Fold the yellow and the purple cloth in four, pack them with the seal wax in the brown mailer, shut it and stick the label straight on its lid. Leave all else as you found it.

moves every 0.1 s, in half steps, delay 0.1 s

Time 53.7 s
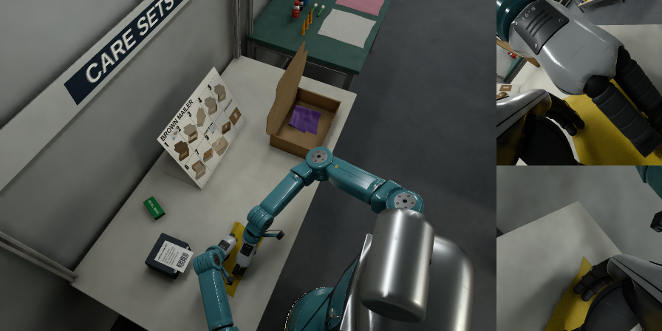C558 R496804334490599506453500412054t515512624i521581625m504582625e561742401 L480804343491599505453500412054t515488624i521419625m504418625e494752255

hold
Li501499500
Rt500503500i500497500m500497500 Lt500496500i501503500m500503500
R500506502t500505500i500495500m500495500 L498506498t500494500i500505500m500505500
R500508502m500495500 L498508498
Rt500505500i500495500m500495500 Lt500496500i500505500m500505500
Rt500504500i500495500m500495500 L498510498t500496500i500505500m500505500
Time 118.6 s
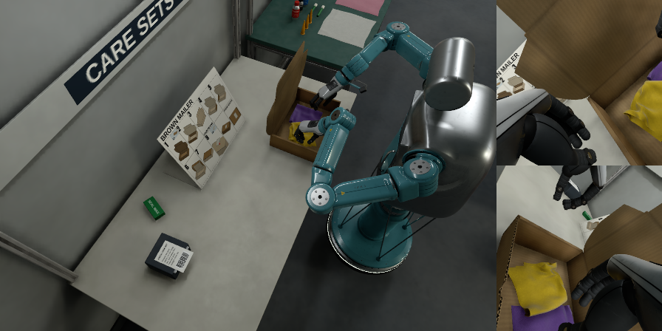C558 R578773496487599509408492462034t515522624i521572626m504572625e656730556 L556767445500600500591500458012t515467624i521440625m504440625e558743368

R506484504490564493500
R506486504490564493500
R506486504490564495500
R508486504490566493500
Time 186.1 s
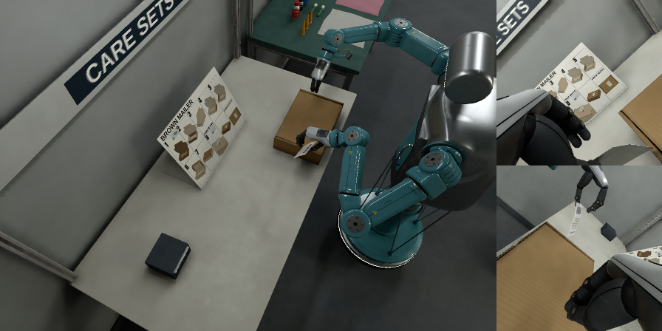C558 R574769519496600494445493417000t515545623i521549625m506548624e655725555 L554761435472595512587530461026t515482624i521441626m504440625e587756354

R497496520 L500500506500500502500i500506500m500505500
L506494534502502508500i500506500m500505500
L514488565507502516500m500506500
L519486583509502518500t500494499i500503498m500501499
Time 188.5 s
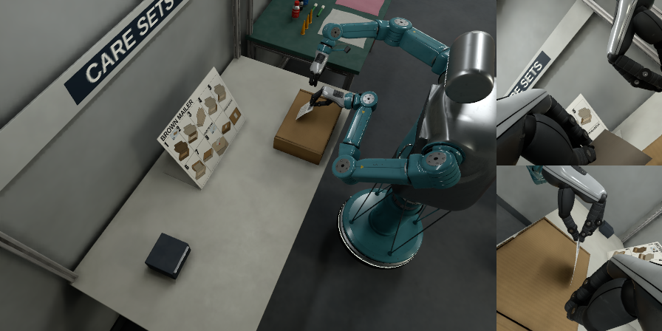C558 R573768524496600494444493417000t515545623i521549625m506548624e655725555 L566762490437576515572564474000t516466623i521457623m504456624e591764409

L519528489500498500500
L529528486e505514490
L529528484
L527530484
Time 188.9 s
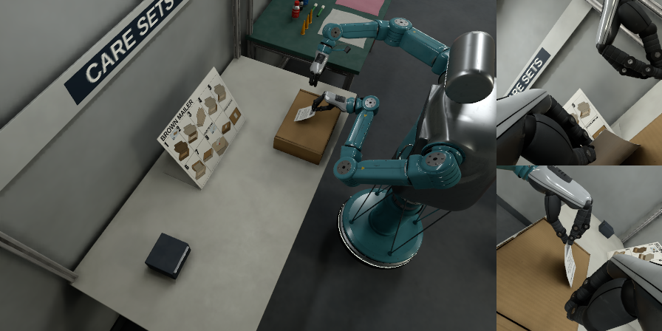C558 R573768524496600494444493417000t515545623i521549625m506548624e655725555 L570767487437576514572565475000t516466623i521457623m504456624e593767408

R498502496 L527534486
R488510471 L525536489
R479522443 L522540491
R472526427e469504476 L516542491
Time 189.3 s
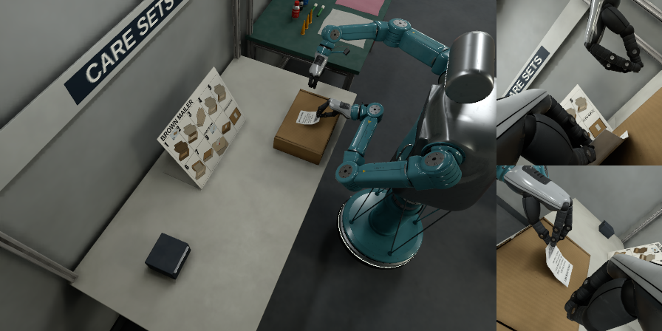C558 R572770520496600494444493417000t515545623i521549625m506548624e654725554 L576775485437576514572565475000t516466623i521457623m504456624e596771406

R472524431502500500500 L514538493
R484512457 L508524496
R495506484 L504510498
hold
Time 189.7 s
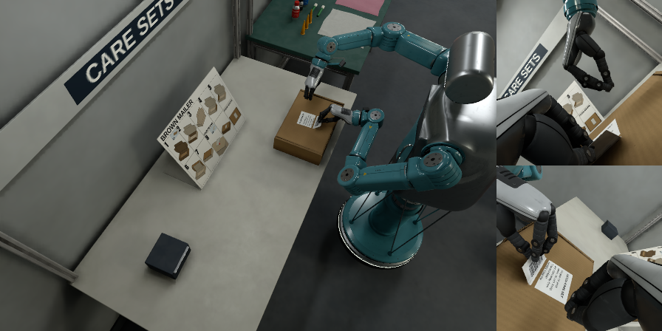C558 R567773508497600495444494417000t515545623i521549625m506548624e648726549 L578781483437576514572565475000t516466623i521457623m504456624e598774403

hold
L498498500
R500500500 L498494498
L500494498500504500500
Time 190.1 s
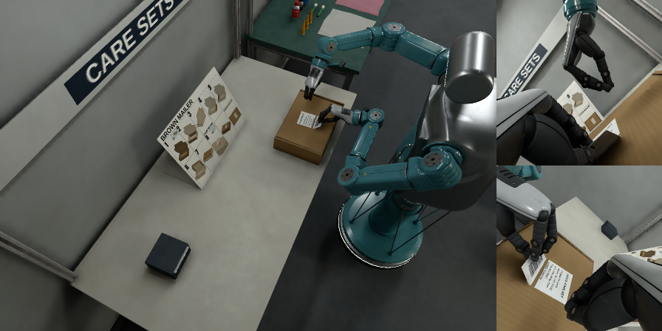C558 R567774508496600495444494417000t515545623i521549625m506548624e648726549 L578781483437576514572564475000t516466623i521457623m504456624e598774403

L500496498500506500500
L500498498500508500500
L498498498500508500500
L498500498500506500500
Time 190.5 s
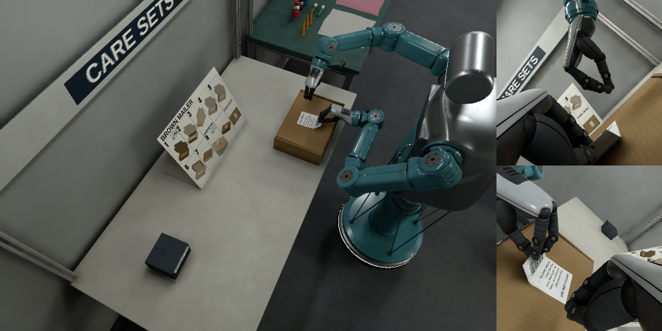C558 R567774508496600495444494417000t515545623i521549625m506548624e648726549 L578780483437576517571564472000t516466623i521457623m504456624e597774402

Le492494494
Li497519489
hold
R502502502
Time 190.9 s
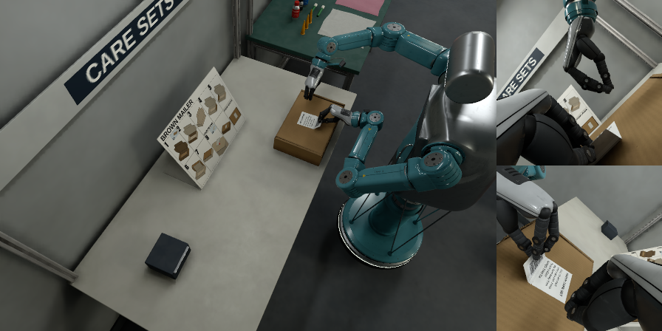C558 R567774508496600495444494417000t515545623i521549625m506548624e648726549 L578780483438576518570564470000t516466623i521457623m504456624e596773400

R517516509
R533530518
R537534520498502500500
R529532514
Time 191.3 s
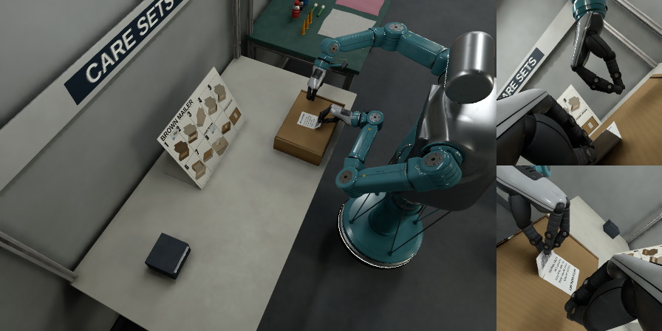C558 R572778511496600495444494417000t515545623i521549625m506548624e651728552 L578780483438576518570564470000t516466623i521457623m504456624e596773400

R516532507
R506530504500500500500
L500500500
R500506502
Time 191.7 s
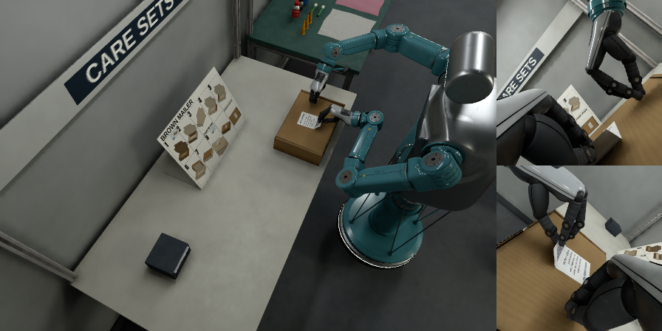C558 R575784512496600494443493418000t515545623i521549625m506548624e656731554 L578780483438576518570564470000t516466623i521457623m504456624e596773400

hold
hold
hold
R500502498
R500506498
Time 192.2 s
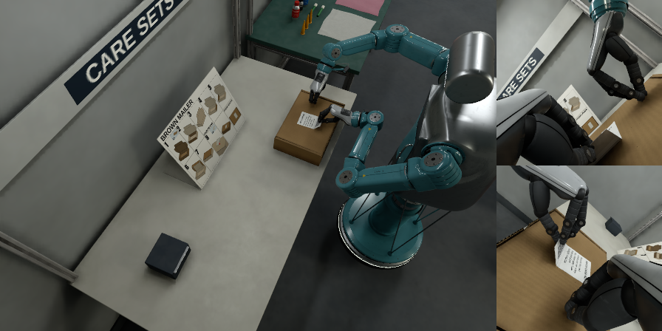C558 R575784513496600494443493418000t515545623i521549625m506548624e656732554 L578780483438576518570564470000t516466623i521457623m504456624e596773400

R500508498
R500508500
hold
hold
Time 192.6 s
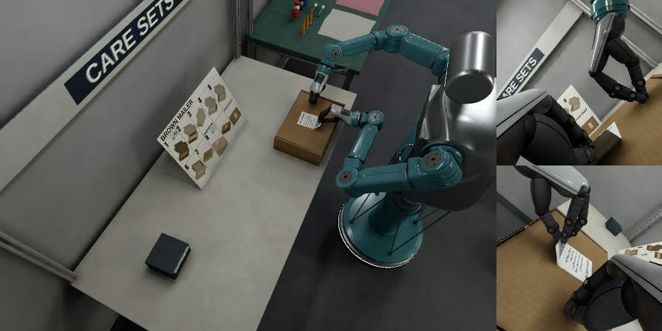C558 R575785512496600494443493418000t515545623i521549625m506548624e656732554 L578780483438576518570564470000t516466623i521457623m504456624e596773400

L488492505
R500506500 L476484509
R500508500 L473476512
L477474511
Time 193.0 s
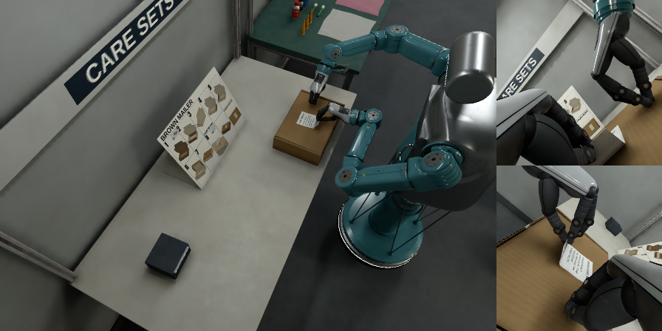C558 R574785512496600494443493418000t515545623i521549625m506548624e656732554 L575778484438576517571564470000t516466623i521457623m504456624e595772401

L481466511
L480470509
R502510500 L478470509
L479472511
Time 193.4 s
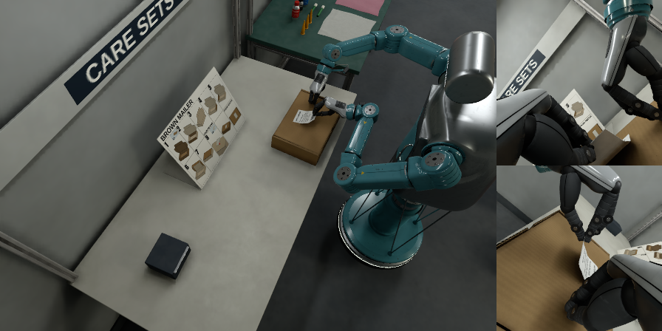C558 R574785512495600494443493418000t515545623i521549625m506548624e656732554 L570771486438576518571564470000t516466623i521457623m504456624e593769403

R502508500 L479472511e485480511
L477472511m502509494e484478509
R502510500 L477472511
L481472511
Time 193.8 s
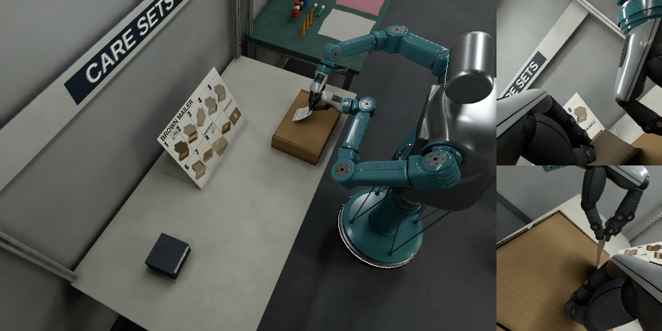C558 R574785512495600494443493418000t515545623i521549625m506548624e655733554 L566765488438576518571564470000t516466623i521457623m504456624e590765405

R502508500 L486470507
L494470504
R502510500 L498480502
hold
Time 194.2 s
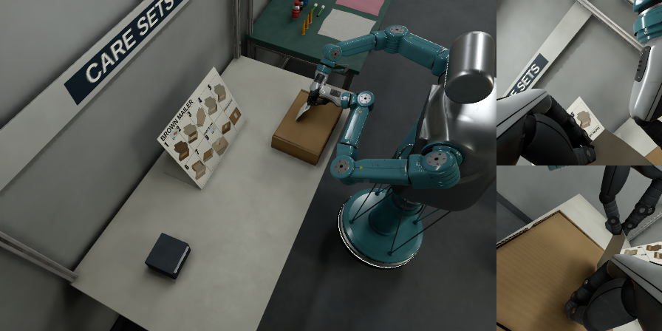C558 R574785512495600494443493418000t515545623i521549625m506548624e656733554 L564759490438576518570564470000t516466623i521457623m504456624e589762407

hold
hold
R502508500
hold
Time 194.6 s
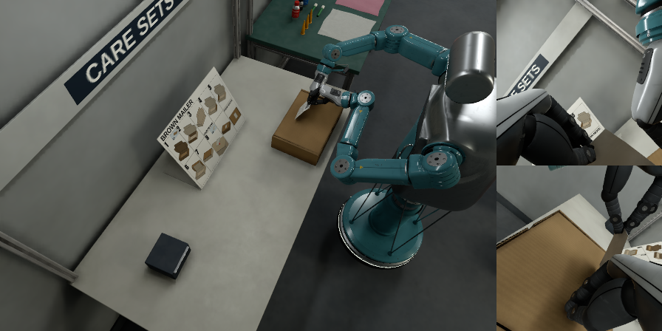C558 R574785512495600494443493418000t515545623i521549625m506548624e656733554 L564759490438576518570564470000t516466623i521457623m504456624e589762407

R502510500 L498502500
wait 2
R502508500
Li497520488
R498498502500500500500
R498484506
R495468510500502500500
R491456521
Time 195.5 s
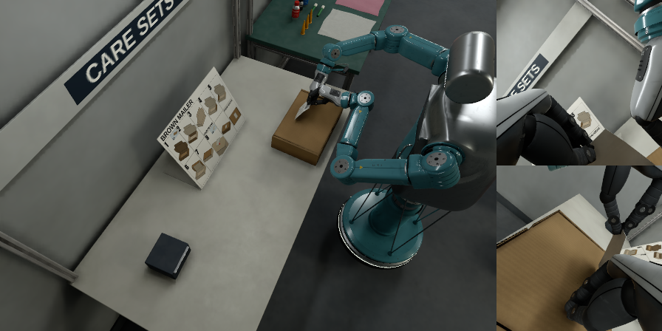C558 R574784513495600494443493418000t515545623i521550625m506548624e656732554 L563759490438576518570564470000t516466623i521457623m504456624e589762407

R486450531500502498500
R478448539500504498500
R476450541500504500500
R485468527
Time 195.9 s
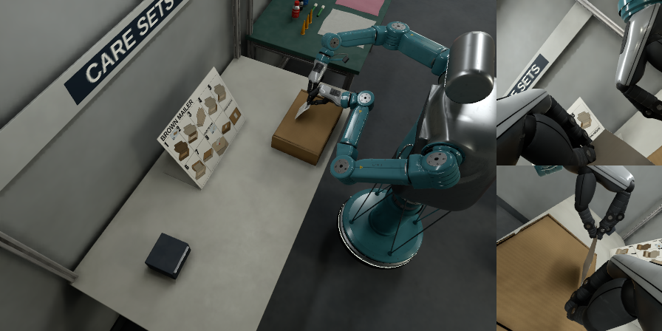C558 R571774519496600494442493419000t515545623i521550625m506548624e654728554 L563759490438576518570564470000t516466623i521457623m504456624e589762407

R495490510
hold
hold
L502502498500506500500
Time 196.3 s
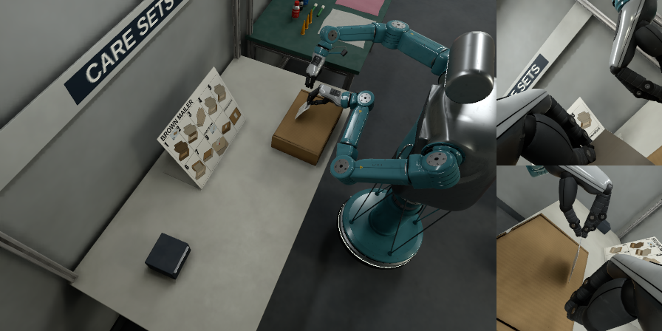C558 R569770523496600495441493420000t515545623i521550625m506548624e653726553 L563759490438576518570564470000t516466623i521457623m504456624e589762407

L504504496500510500500
L502506496500512500500
L502510496500510500500
L506516496500506500500
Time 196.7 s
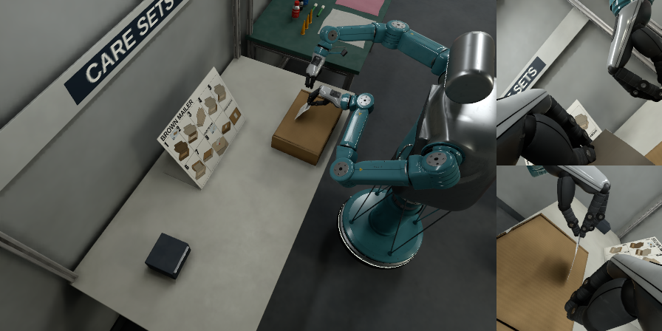C558 R569770522496600495441493420000t515545623i521550625m506548624e653726553 L564760489439576521569564466000t516466623i521457623m504456624e588763404

L512520493
L519524489
L527528484
L531530482
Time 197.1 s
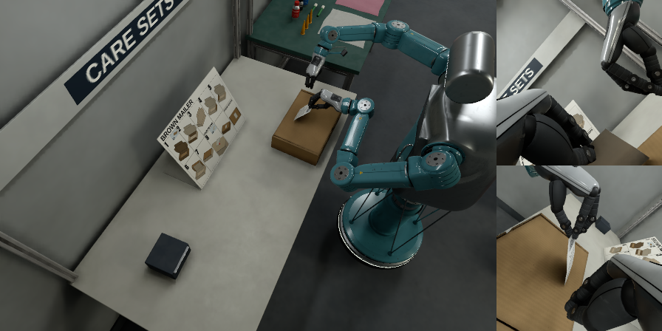C558 R569770522496600495441493420000t515545623i521550625m506548624e653726553 L566764488439576523568564464000t516466623i521457623m504456624e589765401

R500500496 L529532484
R497504480502502500500 L525532487e509514485
R494508462 L521536487t504474489m502510493e507512486
R493510452 L517536489
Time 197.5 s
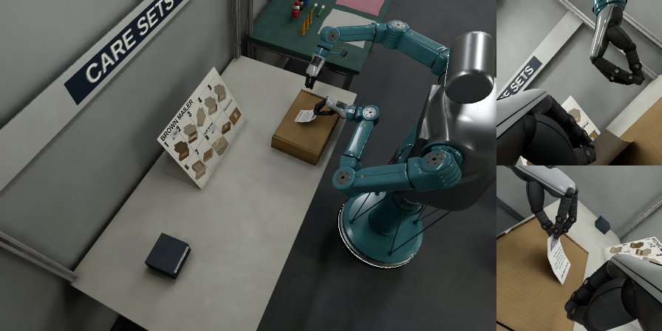C558 R569770521496600495440494420000t515545623i521550625m506548624e652726553 L572770485439576523568565464000t516466623i521457623m504456624e592769398

R493510452e490498493 L514536491
R495510454e490496493 L510532497
R496508456 L506528500
R496506472 L504518500m501509494
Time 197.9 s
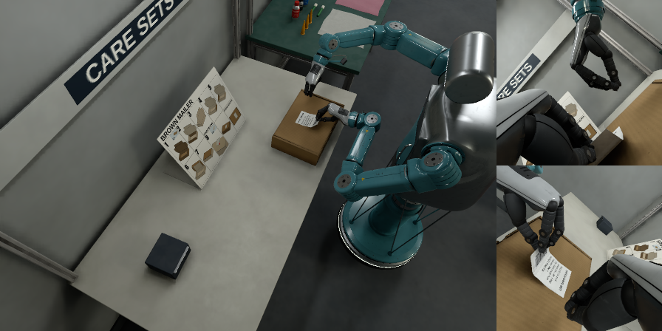C558 R568772511496600496440494420000t515545623i521550625m506548624e650726551 L575778483439576523568565464000t516466623i521457623m504457623e594772396

R499504490
hold
R500500500
hold
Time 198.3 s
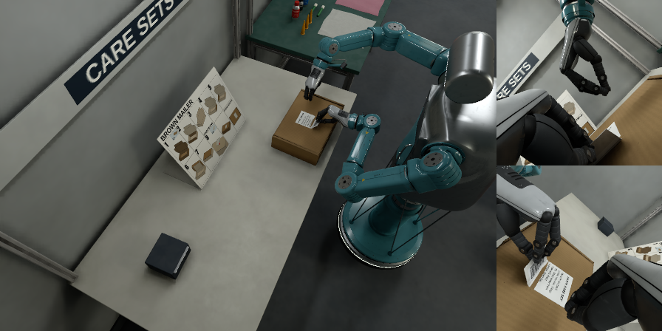C558 R567773507496600496440494420000t515545623i521550625m506548624e649726550 L576780483439576523568565464000t516466623i521457623m505457623e594773395

hold
hold
L500498500
hold
hold
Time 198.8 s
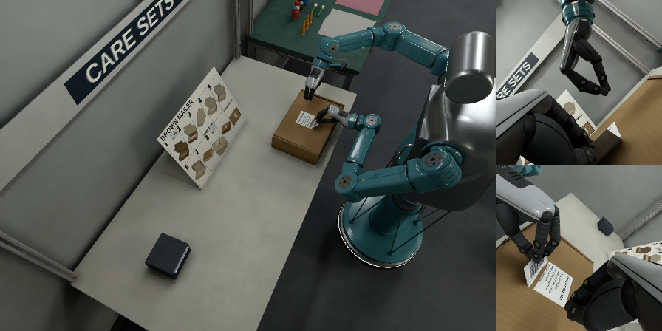C558 R567773507496600496440494420000t515545623i521550625m506548624e649726550 L576780483439576523568564464000t516466623i521457623m505457623e594773395

R486514467
R474528433
R472536423 L500500500m501508495
R476534437500502502500
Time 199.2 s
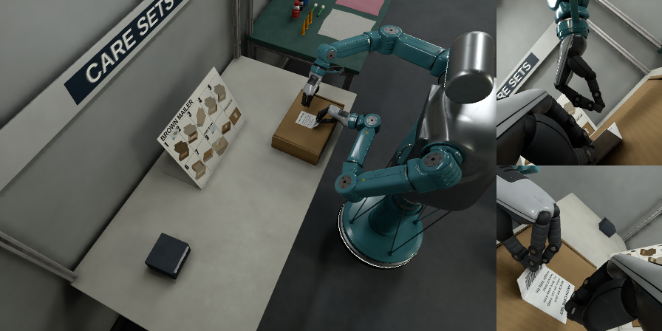C558 R564777498496600495440494420000t515545623i521550625m506548624e645728546 L576780483439576523568564464000t516466623i521457623m505457623e594773395

R488534461e483512479
R495534482e493512488
R500522496e500508496 Lm502509494
hold
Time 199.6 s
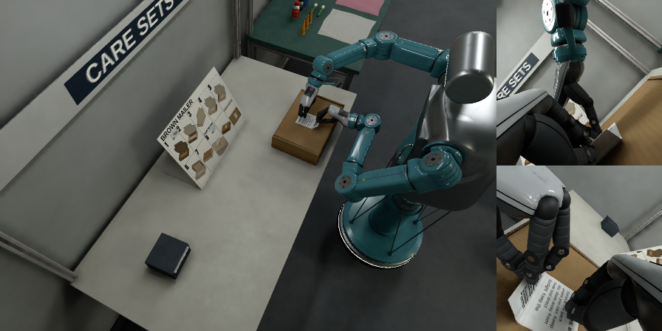C558 R561784491495600496440494420000t515545623i521550625m506548624e641731541 L576780483439576523568564464000t516466623i521457623m504457623e595773395

hold
R500500500
hold
R500504500
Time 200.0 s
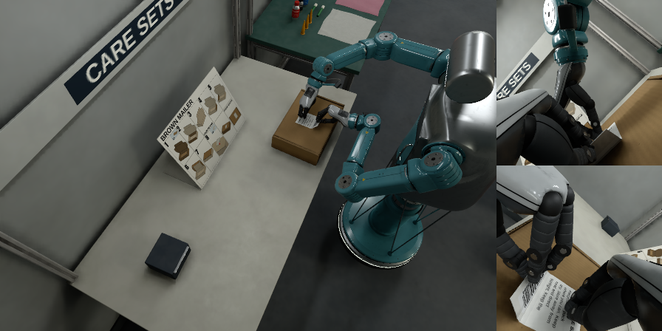C558 R561784491495600496440494420000t515545623i521550625m506548624e641731541 L576780483439576523568564464000t516466623i521457623m504457623e595773395

R500508500
R500510500
R500510500
R500512500
hold
